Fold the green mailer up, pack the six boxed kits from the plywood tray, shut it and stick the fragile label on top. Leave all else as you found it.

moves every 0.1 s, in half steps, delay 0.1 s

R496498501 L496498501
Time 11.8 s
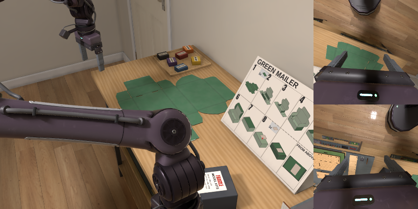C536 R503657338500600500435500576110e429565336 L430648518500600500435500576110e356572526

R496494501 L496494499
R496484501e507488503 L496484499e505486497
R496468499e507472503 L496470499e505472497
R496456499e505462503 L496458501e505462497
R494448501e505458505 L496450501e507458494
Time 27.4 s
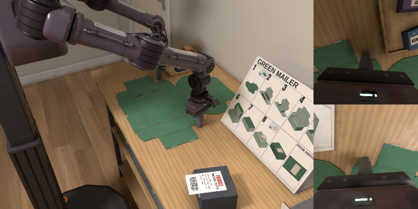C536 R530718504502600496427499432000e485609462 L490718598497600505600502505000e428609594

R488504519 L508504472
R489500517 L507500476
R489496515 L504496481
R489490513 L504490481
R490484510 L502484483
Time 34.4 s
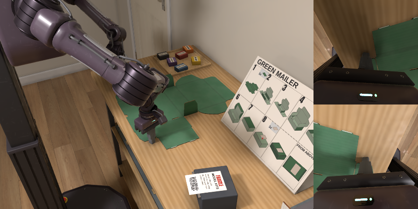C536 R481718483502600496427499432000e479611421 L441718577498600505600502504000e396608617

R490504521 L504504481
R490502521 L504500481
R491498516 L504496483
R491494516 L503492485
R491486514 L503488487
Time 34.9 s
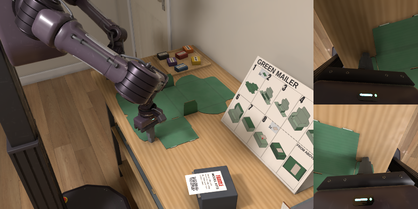C536 R481718484502600495427498432000e480611423 L442718576497600505600502504000e397609616

R491480514 L503484487
R490480510 L501480485
R492480510 L501480485
R494480512 L503480487
R495478513 L505478487
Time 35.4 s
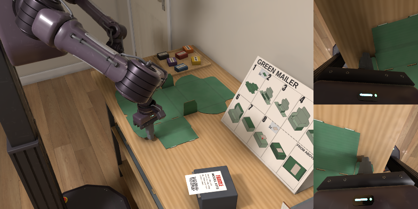C536 R481714485502600495427498432000e480609422 L441714576498600505600502504000e396607617

R495476513 L505476487
R494474518 L505476485
R490476521 L506476480
R492482518 L504482483
R492492512
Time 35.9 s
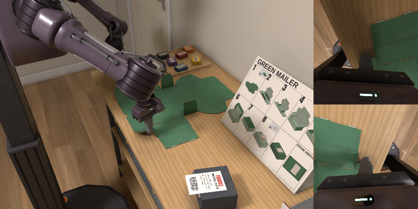C536 R480707488502600496427498432000e481608423 L443707573498600504600502504000e397606618

L500500492
hold
hold
R487490523502510502500 L507490476498490498500
R479482542504520501500 L513482458498480498500
R474486557507524503500 L520484442493476497500
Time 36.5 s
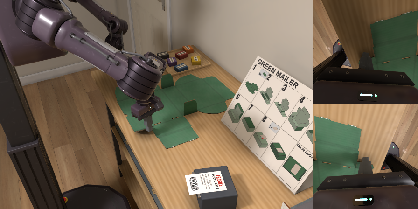C536 R479706489502600495425498434000e482608424 L443706572498600505600502508000e397606618

R474498557507526503500 L523496437491474496500
R479502552509526502500 L523500446491474498500
R479506552509526504500 L521506448491474498500
R478512548509522504500 L520514450491478496500e520516479
R477518542509514504500 L517522455493486495500
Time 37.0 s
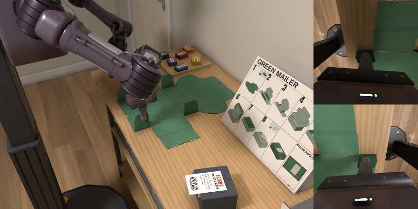C536 R473705505499600503410500456000e481614433 L450705556500600497594501534000e405612611

R481526535509508502500 L514528462493492495500
R486532528507502503500 L512532471491498496500
R490530519507500503500e496508511 L508530482493500497500
R494524512509500502500 L505524487493500497500
R497516505 L502516489495500497500
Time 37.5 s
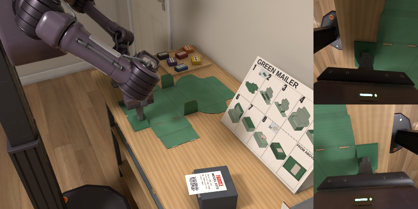C536 R469713513496599510408500461000e479618436 L454713548503599490592501538000e406616608

R496510501 L499512494
R498508498 L497508497
R498506498 L498506498
R500504498 L498504500
R499496496 L497498503
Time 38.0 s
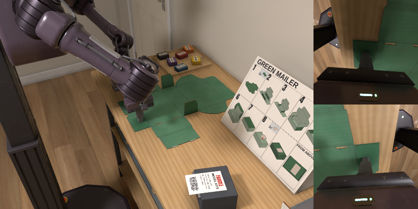C536 R469716514496599511408501461000e479618436 L454716547505599489592500538000e405617607

R503468485498500500500 L493468514502500502500
R510436473496500499500 L490432529504500501500
R515422460495500497500 L485416540507500503500
R511422450491500496540 L483418545507500503540
R492430455488500494540e525456494 L517432529502500502540
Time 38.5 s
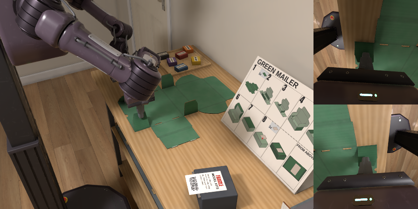C536 R472702507497600508408501461000e482612429 L451702554503600492592500538000e402609614

R468444466488500492540e533452517 L555452508498500500540e538478496
R452474470492500492540e523464519 L581486494494500499540e552492478
R442500470498500492540e513478511 L591516486491500498540
R436510469502500491531e503496503 L591524486491500496540
R436508471502500491500 L584518491490500494540
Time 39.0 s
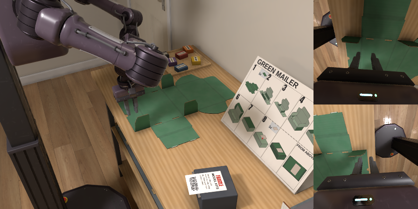C536 R461694498505600502408505461035e486604431 L470697555504599487592501538046e414609608

R459504483 L549508497495500495540
R484502493 L512502499498500498528
R496500501500500500500 L498500500500500498500
hold
hold
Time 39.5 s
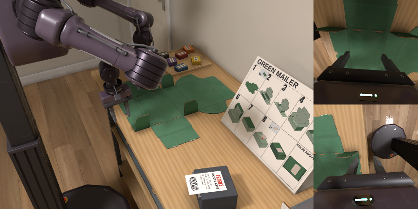C536 R454695495508600503408509461044e485606431 L479699554506598484592500538096e416609606

hold
hold
R498498498 L498498498
L500498498
hold
hold
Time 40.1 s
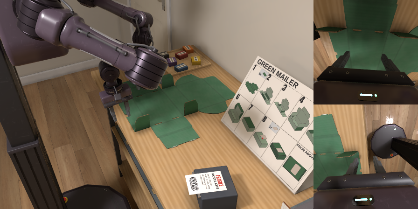C536 R454695495508600503408508461044e485606431 L479699554507598484592500538096e416609606

hold
R500522498 L500530498
R499542496 L503562495500498500500
R501546496500498498500 L505572495
R502542500 L507566494
R500542500 L501544496
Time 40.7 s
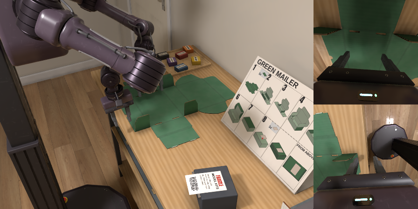C536 R455704494508600503409509460044e483609430 L481712553506598484592500539096e418615600

R500538498 L498522498
R497522497 L498510502
R496506499 L496508501
L498508500
R500500500 L496512501
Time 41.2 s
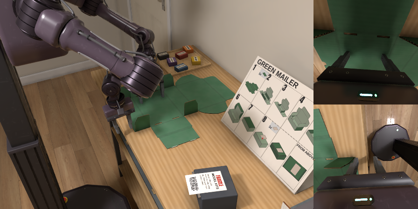C536 R455710494509600503409509460044e482611430 L481717553507598484592500539096e418616599

R507500505 L496518501
R516502507 L497524503
R516502509500498502500 L497526503
R516500509
R516492509500500500500
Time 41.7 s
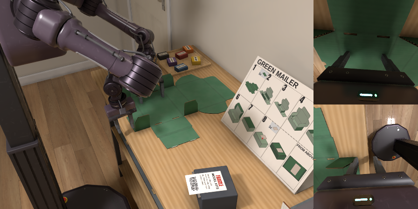C536 R457711495508600503409509460044e483611431 L481717553507598484592500539096e419616598

R514484509
R519478510
R523476511
R530472514503500493500e511482502
R537470518505500487500e511482502
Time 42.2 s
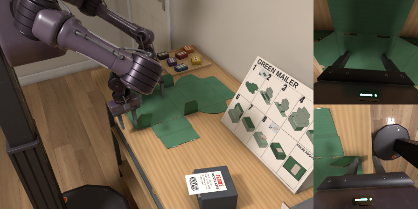C536 R461706497508600503409509460043e485608431 L481717553507598484592500539096e419616598

R546474520508500482500e507484496
R550480522510502479500e505486493
R554488521509502477500e504490491
R554494521510500479500e503490493
R551502519509500484500
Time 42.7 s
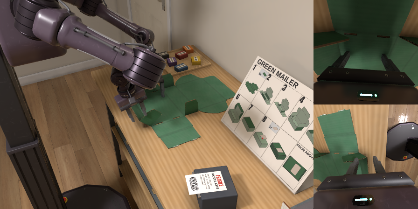C536 R473701502524596511412527461044e486604430 L481717553507598484592500540096e419616598

R547510518506500488500
R538512514503500493500
R529512510
R516508507
R507504503
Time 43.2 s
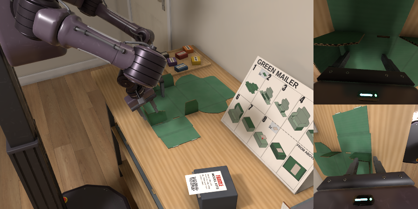C536 R482702506531594514414534462044e486604430 L481717553507598484592500540096e419616598

hold
hold
R507500505
R511496514
R500496529
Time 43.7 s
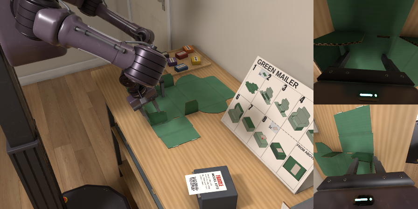C536 R484702507531594514414535462044e486604431 L481717553507598484592500540096e419616598

R487500544500500500507
R483508561504496507500
R481516572510494516523e503510538
R488520558508496519500
R499520539506498519500
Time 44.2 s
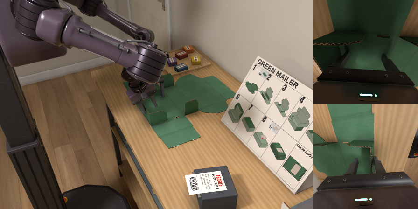C536 R480705520521596517412526460053e487607442 L481717553507598484592500540096e419616598

R501522533504498520500
R503524530505498521516
R503530532506498527500
R504538534505498532500
R504536526502500528500
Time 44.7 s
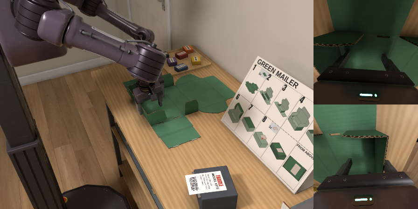C536 R480712528500598520409508459084e486609446 L481717553507598484592500540096e419616598

R499532515499500523500
R499522506499500513500 L494526501
R501518504 L494522501500500500488
R500522500 L496502501
R500526500 L498476500
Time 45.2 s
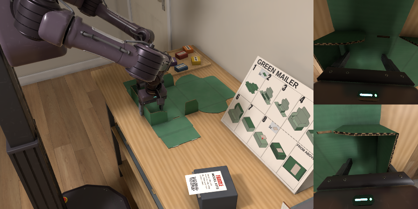C536 R480717531487597521409497459083e484613452 L481717553506599484592500540096e419616598

R500526498 L502444502500498500500e499476521
L504424507e502466526
L508420519502500502500e505464523
L513424532507500503500
L526444550512500506500
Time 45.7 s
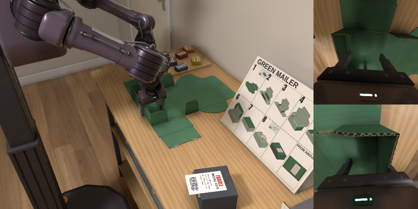C536 R480717531489597521409499459083e484613451 L482700555507599486591500540084e419610604

L537466565516500509500
L547484571516500509500
L551496571514500507500
L556512565510500506500
L557522555
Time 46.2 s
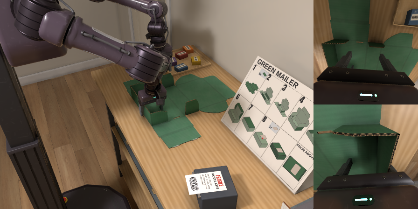C536 R480717531489597521409499459083e484613451 L494693573500600499591500541084e427602601

L538518530
L513506511
hold
hold
hold
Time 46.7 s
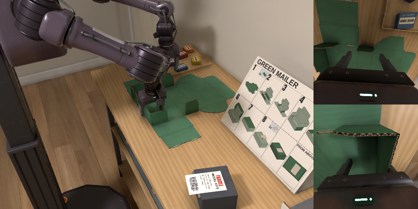C536 R480717531489597521409499459083e484613451 L500696579500600500591500541084e433601594

hold
L502504502
L502506502
L502504502
hold
hold
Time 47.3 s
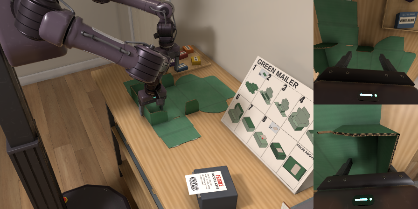C536 R480717531489597522409499459083e484613451 L501697579500600500591500541084e434602593

L501522504
L499544504
L497552503
L498550502
L498552502
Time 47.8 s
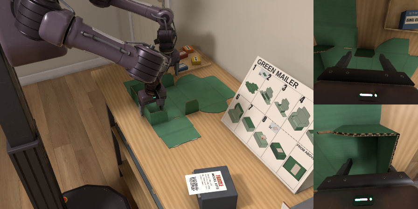C536 R480717531489597522409499459083e484613451 L500705580499600500591501541084e435605590

L500550502
L501530504
hold
L500500502
hold
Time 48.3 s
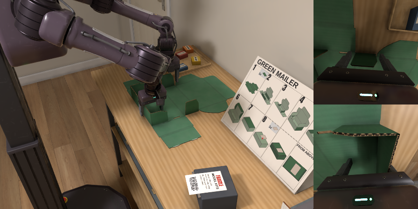C536 R480717531489597522409499459083e484613451 L500714580499600500591501541084e436609583

L498502502
L491506498
L486506493
L486496493
L487484495
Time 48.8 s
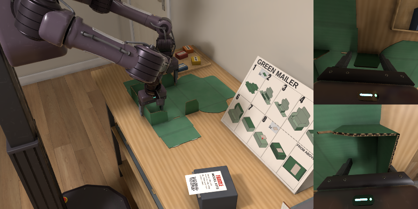C536 R480717531489597522409499459083e484613451 L498714578500600500591500541084e434609587

L485478497
L480476494
L474476492
L467478489
L460480486
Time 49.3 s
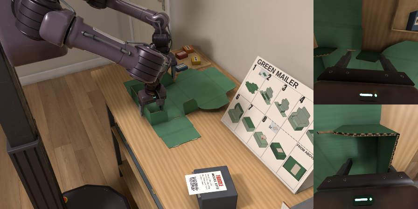C536 R481717531489597522409499459083e484613451 L495706577502600501591498541085e429607596

R500500500500500500500 L498500502500500500500
L513510505
R498500500
hold
hold
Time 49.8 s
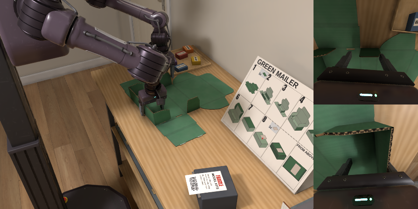C536 R481717531490597522409500459084e484613450 L495706578502600501591498541084e428607597

hold
hold
hold
L500500500500498500510
L507500505498490502500
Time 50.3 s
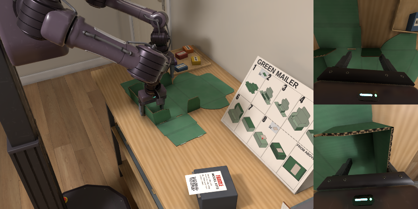C536 R481717531490597522409500459084e484613450 L495706578502600501591498541084e428607597

L514502507498484502500
L509520512498488502500
L502538516500496500500
L496542511
L495536503
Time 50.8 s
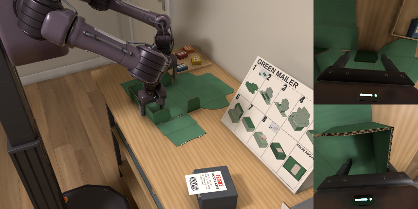C536 R481717531490597522409500459084e484613450 L497713581500600500587500549094e431610591

L496526499
L498518498
R498498498 L498512498
R498496498 L498510498
L503512497500502500500
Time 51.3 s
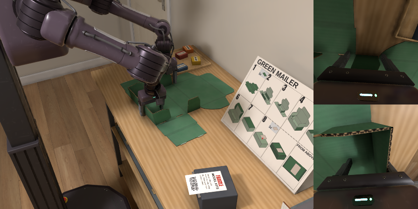C536 R480717531490597522409500459084e484613450 L497717581500600500587500549094e433611587

L507512494500506500500
L512512491500508500500
L514512491500510498500
L513512487500510500500
R502500502498500502514 L511512485500508500500
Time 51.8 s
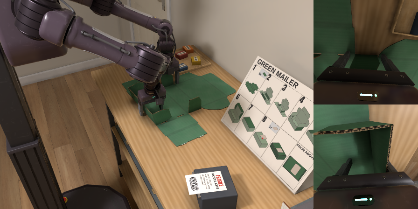C536 R480716531490597522409499459084e484613450 L501717581500600500590500543093e437610579

R506502507497500507500 L505512487
R507502513496500509500
R504502520
R505506523498500502500 L495512489498502498500
R504512518
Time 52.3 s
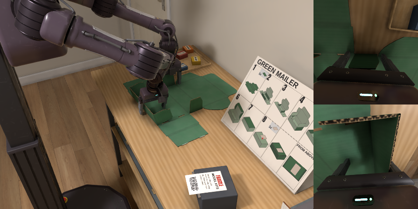C536 R481716533486597519409495459097e484613455 L502717580499600501591500541094e439610575

R503520514
R502528510
R500534508 L498510492
R500534508 L499504494
R503502503498500500500 L501504506500500500500 B500500500
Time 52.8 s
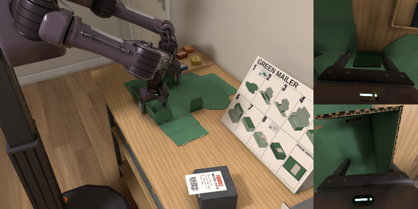C536 R482717535489597521408498460097e483613456 L501717578500600500591500541094e438610576

R501502504498500502500
hold
hold
hold
R495502497497492507500
